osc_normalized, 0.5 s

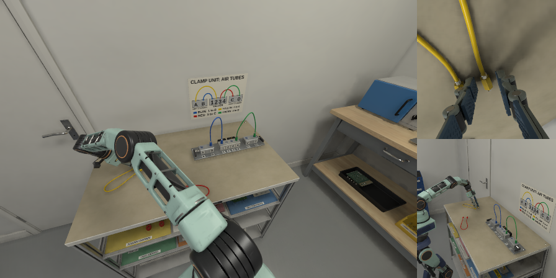R 703 21 896, 7 -50 -86, 99 12 0, 32. Base. Head -40 39. Camera -14 80 1553, 60 -50 -63, -64 -77 0

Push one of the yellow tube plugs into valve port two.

[0.000, 0.000, 0.000, 0.000, 0.000, 0.000, 0.99, 0.000, 0.000, 0.000, 0.000, 0.000]
